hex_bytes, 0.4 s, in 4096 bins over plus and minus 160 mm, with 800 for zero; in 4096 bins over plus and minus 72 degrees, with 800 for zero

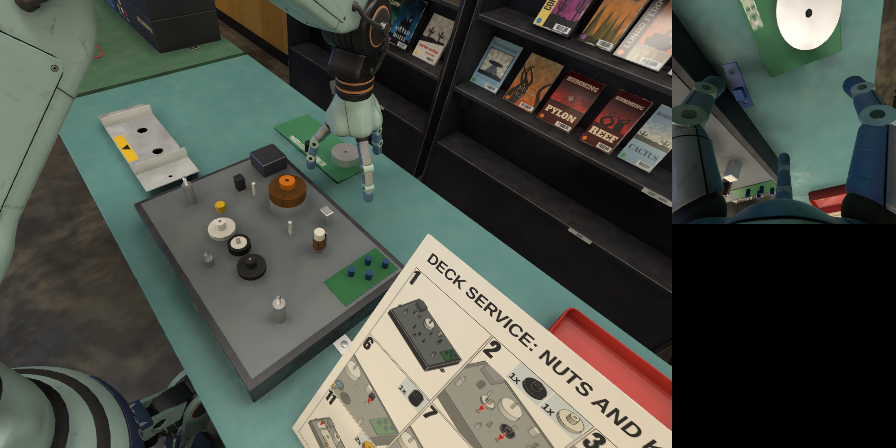R 57 429 523, 7 100 -1, 98 -7 -19, 140, tips 0 -78 147, 67 39 147, -68 39 147. Base. Camera 1295, 5 75 66, 100 -6 0

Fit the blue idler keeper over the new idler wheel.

80080288580080080003A800800800800800800800800800800800800
